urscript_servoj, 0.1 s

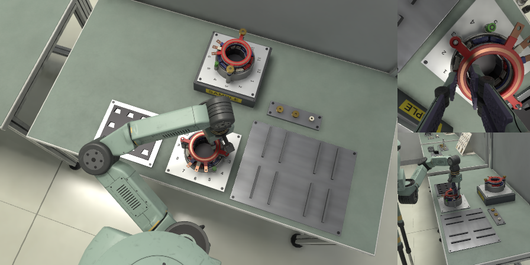R joints -69 105 63 123 62 103 74, 577 20 114, 0 0 -100, -71 70 0, 21. Torso joints 585. Base. Camera 246 -37 1193, 30 11 -95, 33 -94 0
servoj([-1.1994, 1.8402, 1.1060, 2.1391, 1.0837, 1.7929, 1.2880])
rq_move(211)
set_torso([0.585])
set_base([0.000, 0.000, 0.0000])

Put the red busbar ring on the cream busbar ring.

servoj([-1.2109, 1.8510, 1.1259, 2.1524, 1.0850, 1.7657, 1.2941])
rq_move(234)
